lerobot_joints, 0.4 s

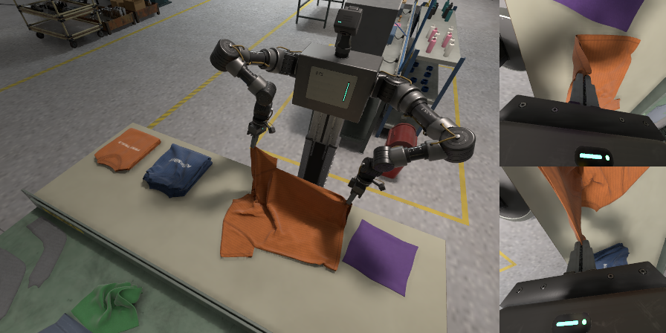R joints 114 28 -128 138 -65 -15 -72, 421 -253 1139, 22 -10 -97, 97 -8 23, 3. L joints 92 46 -125 125 -48 -28 66, 435 268 1023, 23 -13 -96, 97 -4 24, 2. Torso joints 937. Base. Camera 1319 191 2016, -62 -32 -72, -47 88 2
{"right_j1.pos": 114.2, "right_j2.pos": 27.8, "right_j3.pos": -128.2, "right_j4.pos": 137.6, "right_j5.pos": -65.2, "right_j6.pos": -14.7, "right_j7.pos": -71.7, "right_grip.pos": 2, "left_j1.pos": 91.5, "left_j2.pos": 45.9, "left_j3.pos": -124.7, "left_j4.pos": 124.9, "left_j5.pos": -48.4, "left_j6.pos": -28.1, "left_j7.pos": 66.2, "left_grip.pos": 2, "t1.pos": 937.5, "forward.pos": 0.0, "left.pos": 0.0, "turn_left.pos": 0.0}

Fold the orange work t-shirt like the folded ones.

{"right_j1.pos": 107.1, "right_j2.pos": 29.6, "right_j3.pos": -128.6, "right_j4.pos": 141.6, "right_j5.pos": -67.8, "right_j6.pos": -20.9, "right_j7.pos": -70.3, "right_grip.pos": 4, "left_j1.pos": 83.8, "left_j2.pos": 44.9, "left_j3.pos": -123.3, "left_j4.pos": 126.7, "left_j5.pos": -48.2, "left_j6.pos": -34.5, "left_j7.pos": 69.3, "left_grip.pos": 1, "t1.pos": 937.2, "forward.pos": 0.0, "left.pos": 0.0, "turn_left.pos": 0.0}
